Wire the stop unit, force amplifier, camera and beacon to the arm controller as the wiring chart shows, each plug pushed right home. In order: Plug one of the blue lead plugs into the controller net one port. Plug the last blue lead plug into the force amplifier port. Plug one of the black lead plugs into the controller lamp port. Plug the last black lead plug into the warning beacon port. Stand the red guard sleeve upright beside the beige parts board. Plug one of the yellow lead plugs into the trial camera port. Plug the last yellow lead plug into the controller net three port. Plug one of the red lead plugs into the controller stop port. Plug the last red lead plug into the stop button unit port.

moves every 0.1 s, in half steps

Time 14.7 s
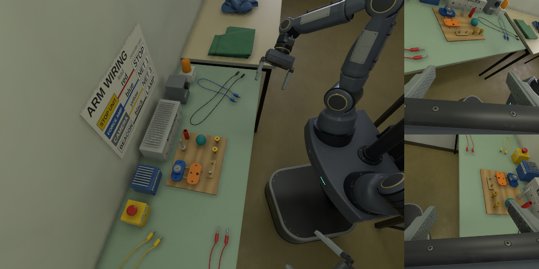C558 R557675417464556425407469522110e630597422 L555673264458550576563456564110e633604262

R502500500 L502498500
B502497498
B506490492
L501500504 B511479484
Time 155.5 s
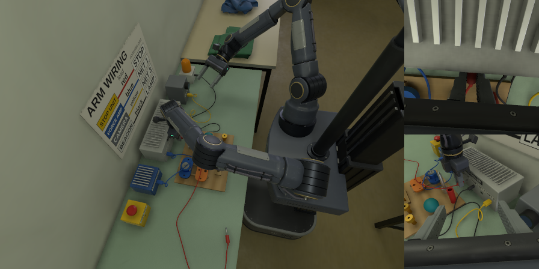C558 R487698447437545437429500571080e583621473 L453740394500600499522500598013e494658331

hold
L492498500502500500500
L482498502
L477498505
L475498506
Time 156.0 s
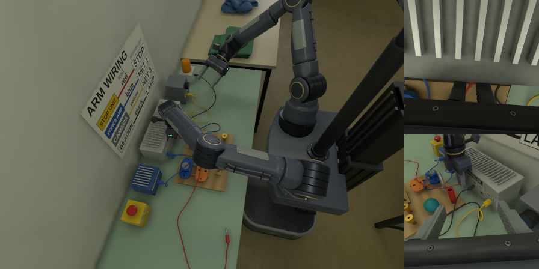C558 R487698447437545437429500571080e583621473 L451740394501600500522500598013e494660333

L471498507
L469498507
L479498505
hold
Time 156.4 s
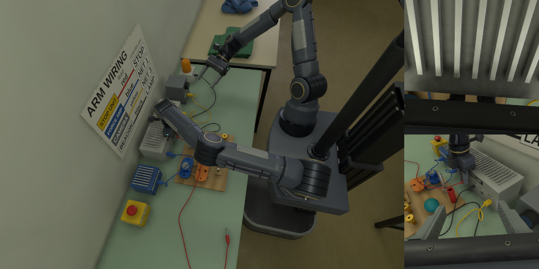C558 R487698446437545437429500570080e582621473 L448739395503600499522500598013e494663337

hold
hold
L494498501
L502498500
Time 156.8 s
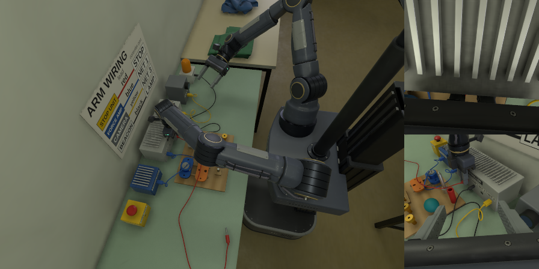C558 R487698447437545437429500571080e582621473 L448740395502600499522500598013e494663336

L504498499
L504498499
L504498499
hold
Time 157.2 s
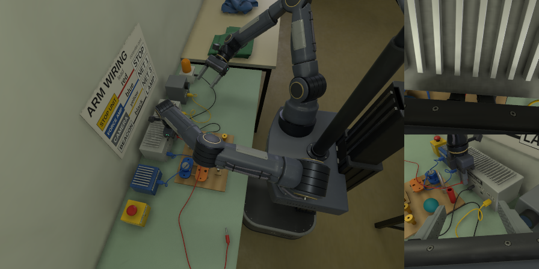C558 R487698447437545437429501571080e582621473 L448740395501600500522500598013e494661335

L504498499500500502515
hold
hold
hold
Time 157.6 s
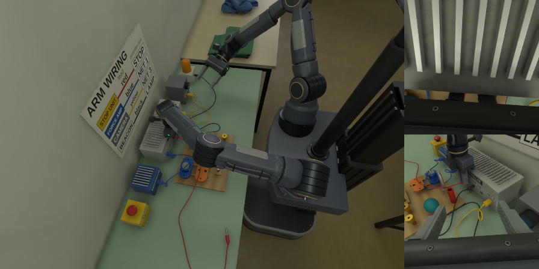C558 R487698447437545437429500571080e583621473 L448740395500600500522500598016e494661334

hold
hold
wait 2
L503468495
L505434495
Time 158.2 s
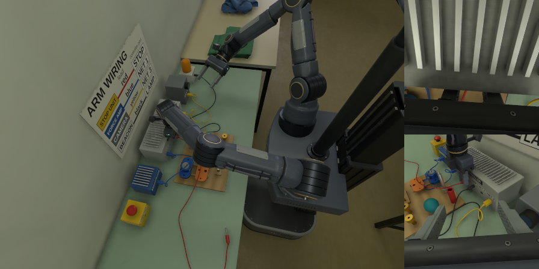C558 R487698447437545437429500571080e583621473 L449738395500600500522500598028e494660334

L505410495
L508406488500502500500
L515416460503512503500
L529436428504524507500
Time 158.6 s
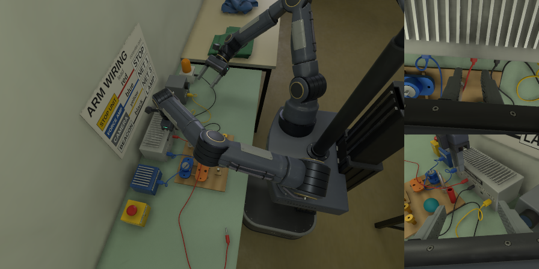C558 R487698447437545437429501570080e583621473 L450720392499600501525499597028e497649328

L539470401505532511500
L546494389507538513503
L549508382507540513500
L546510381509542512500
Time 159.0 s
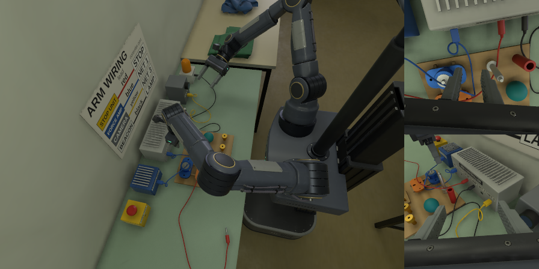C558 R487698447437545437429500570080e583621473 L459717370491599506549499587028e503637302

L543510383509542512500e554478371
L542510379511542512503
L540508378513542511496
L538508378512540509500
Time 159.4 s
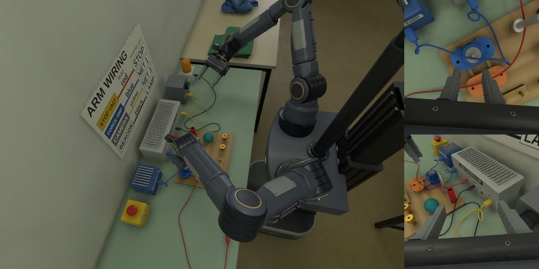C558 R487698447437545437429500570080e583621473 L467719347485597518572499569031e516632276

L541508376512540509500
L541508384514540509506
L544510379514540507500
L544512381513540505500e596546408
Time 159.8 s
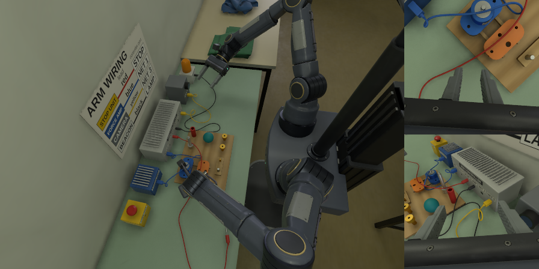C558 R487698446437545437429500570080e583621473 L475720325485594530588499548027e537634255

L550512380513540505500e601560413
L553510383515540505500e600564426
L556510387515540503500
L560512386515540503500
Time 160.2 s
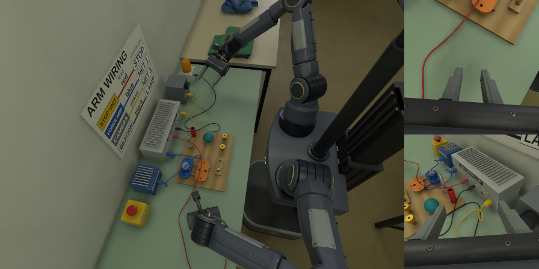C558 R487698446437545437429500570080e582621473 L486722298493589544598499518027e558646239

L564512387515540501500
L569512390516538500500
L567522400514536499500
L562536414512534497500
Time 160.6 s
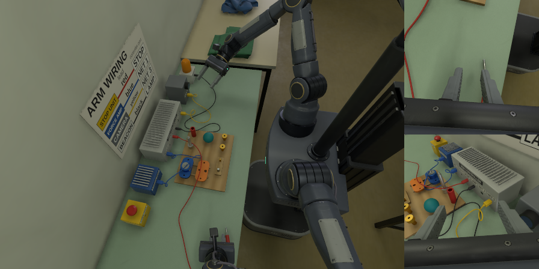C558 R487698446437545437429500570080e582621473 L500725276504584554600500492027e572657234

L542550449508524498500
L523554484
L509536504
L503514503
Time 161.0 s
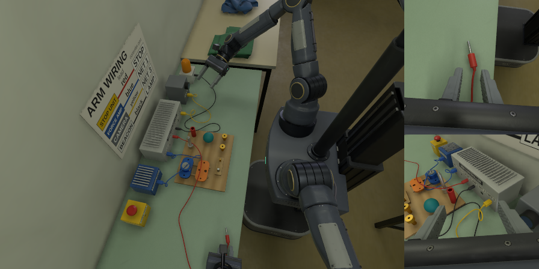C558 R487698446437545437429500571080e582621473 L505735270511582557598500481027e574665232

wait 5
L502500502
hold
hold
hold
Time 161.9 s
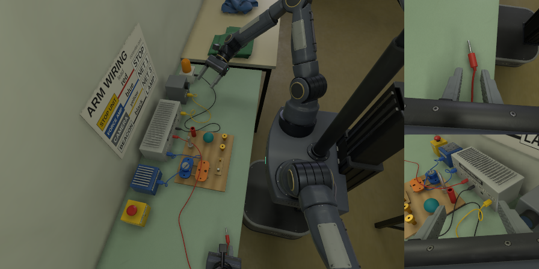C558 R487698446437545437429500571080e582621473 L505735270511582556598500481027e574665232

L505504505500488500493
L509512512500474500500
L514520517500466500500
L515526519500464500504
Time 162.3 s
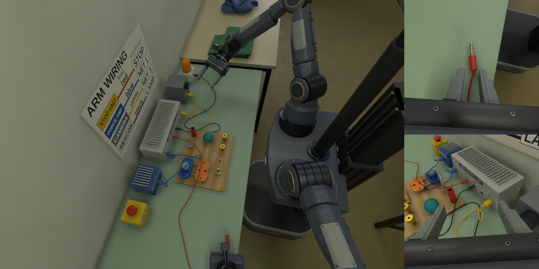C558 R487698446437545437429500570080e582621473 L507738272503582557600500496020e579664232

L509528521500472500500
L505528521500484502500
L501528522
L500526518500498500500
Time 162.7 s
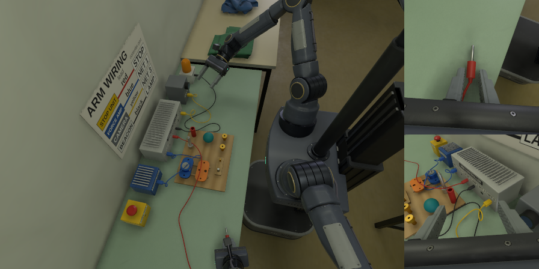C558 R487698446437545437429500571080e582621473 L508744276494582557600500510021e583666232

L501514512
hold
hold
L502498500500500500479
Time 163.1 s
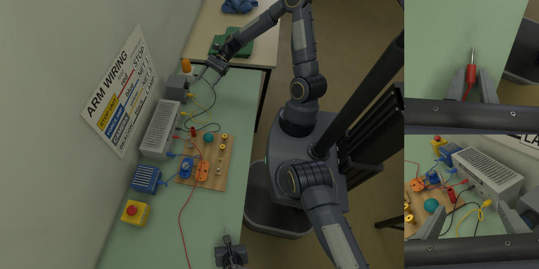C558 R487698446437545437429500571080e582621473 L508746278494582557599500510021e582667232

hold
hold
hold
hold
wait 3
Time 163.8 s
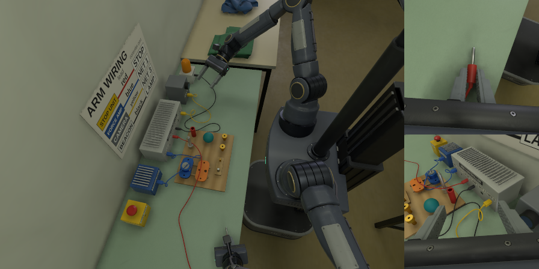C558 R487698446437545437429500571080e582621473 L507746278495582557599499510013e582667232

L500472502
L493444504500498502500
L472430511498484502500
L445432519500470500500
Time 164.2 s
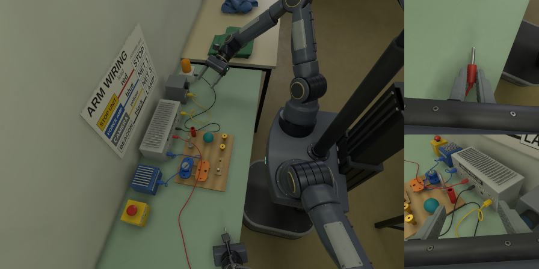C558 R487698446437545437429500571080e582621473 L505737279491582556599500515013e582662233

L422458526500456500500
L404482528500448502500
L400498527500444502500
L399500525500442502500
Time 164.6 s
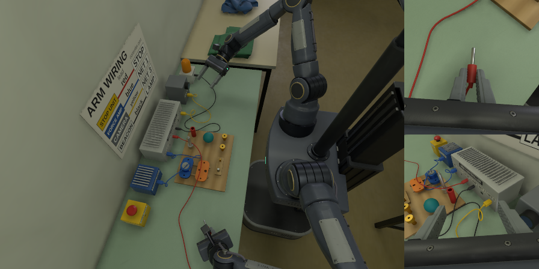C558 R487698446437545437429500571080e582621473 L486732284473582550588500547013e572655234

L401500527500442502500
L404502528500444502500
L406504528500444500500
L409506525498444500500
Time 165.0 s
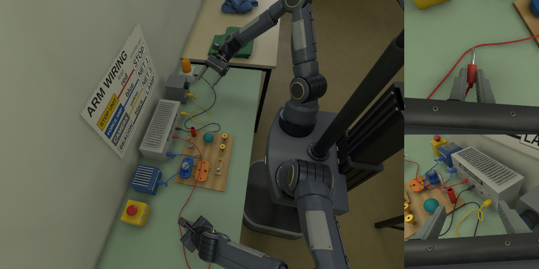C558 R487698446437545437429500571080e582621473 L466733290456582537563499578013e553644241

L417504523498446502500
L426502519498454502500e400430601
L428502517500460502500e410452599
L424506517500466500500e414474592
